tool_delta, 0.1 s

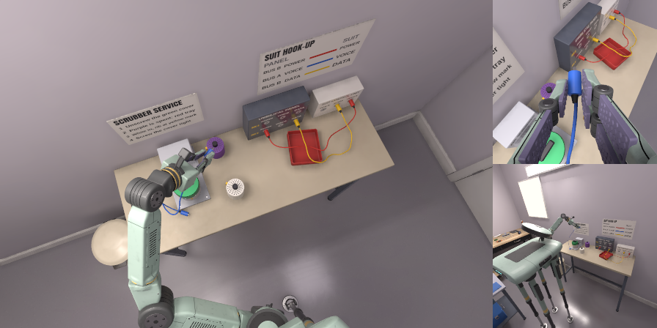R -121 874 308, 46 65 61, 80 0 -60, 17. Base. Camera 1268, 0 95 31, 100 0 0

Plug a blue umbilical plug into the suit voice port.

R500500501500500500484 B485461500
